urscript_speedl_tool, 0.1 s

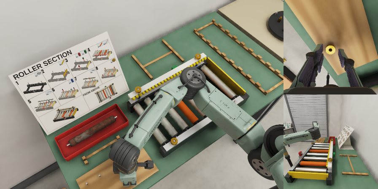R -60 913 233, 0 100 0, -6 0 100, 38. Base. Camera 1815, -1 84 55, 100 2 0

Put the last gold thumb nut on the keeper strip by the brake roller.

speedl(in_tool([0.000, 0.000, 0.037, 0.00, 0.00, 0.00]), a=5)
rq_move(175)
set_base([0.000, 0.000, 0.00])
